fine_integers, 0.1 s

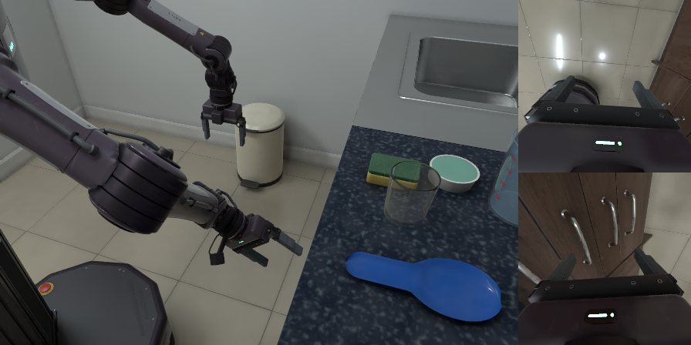R 528 -277 630, 64 -37 -67, -44 54 -72, 110. L 575 195 656, 0 0 -100, 71 -71 0, 110. Camera 250 -787 1348, 32 71 -63, 91 -42 -1
52837,-27661,62955,-9655,23043,-8795,11000,57473,19526,65579,29019,12028,-23,11000

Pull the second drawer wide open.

54660,-28567,64164,-10074,22265,-9692,11000,57461,19524,65589,29024,12030,-17,11000
